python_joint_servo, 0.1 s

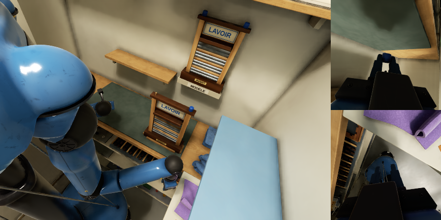R joints 35 -8 118 0 -110 0, 320 -385 901, 0 0 -100, -58 -82 0, 26. L joints -39 -14 122 -55 -106 -100, 380 200 982, 43 67 -61, -85 53 -2, 21. Torso joints 751. Base. Camera 39 -481 1696, 59 40 -70, 67 -73 15
right.servo_j([0.616, -0.147, 2.065, 0.001, -1.922, -0.001])
right.gripper.move(0.026)
left.servo_j([-0.676, -0.242, 2.132, -0.956, -1.845, -1.744])
left.gripper.move(0.021)
torso.move(0.751)
base.move(0.000, 0.000, 0.000)

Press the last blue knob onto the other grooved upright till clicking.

right.servo_j([0.615, -0.147, 2.066, 0.001, -1.922, -0.001])
left.servo_j([-0.697, -0.232, 2.148, -0.961, -1.852, -1.771])
left.gripper.move(0.000)
